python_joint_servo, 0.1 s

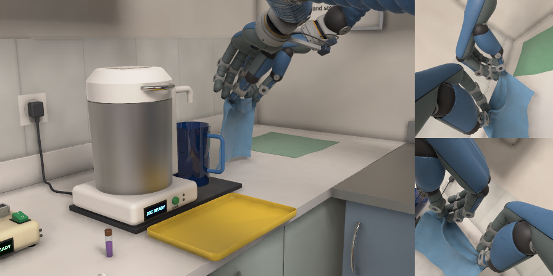R joints 134 20 -9 81 86 -30 -123, 896 -447 215, 37 7 -92, 83 41 37, 0, tips 27 66 198, 37 90 200, 7 85 200, -22 81 194. L joints 102 -15 77 53 -124 -49 38, 865 -302 227, 48 13 -87, -68 68 -27, 0, tips 28 -70 197, 37 -96 199, 6 -83 201, -22 -85 193. Torso joints 305. Camera 145 712 371, 61 -76 -21, -78 -63 -1
right.servo_j([2.340, 0.356, -0.155, 1.406, 1.496, -0.524, -2.144])
right.gripper.move(0.000)
right.move_thumb(0.027, 0.066, 0.198)
right.move_index(0.037, 0.090, 0.200)
right.move_middle(0.007, 0.085, 0.200)
right.move_ring(-0.022, 0.081, 0.194)
left.servo_j([1.776, -0.253, 1.340, 0.927, -2.156, -0.848, 0.664])
left.gripper.move(0.000)
left.move_thumb(0.028, -0.070, 0.197)
left.move_index(0.037, -0.096, 0.199)
left.move_middle(0.006, -0.083, 0.201)
left.move_ring(-0.022, -0.085, 0.193)
torso.move(0.305)

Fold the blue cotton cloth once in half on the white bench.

right.servo_j([2.316, 0.377, -0.106, 1.363, 1.543, -0.510, -2.206])
right.move_thumb(0.029, 0.091, 0.189)
right.move_index(0.036, 0.074, 0.194)
right.move_middle(0.008, 0.077, 0.196)
left.servo_j([1.780, -0.269, 1.315, 0.869, -2.180, -0.802, 0.652])
left.move_thumb(0.029, -0.089, 0.189)
left.move_index(0.037, -0.087, 0.196)
left.move_middle(0.007, -0.073, 0.197)
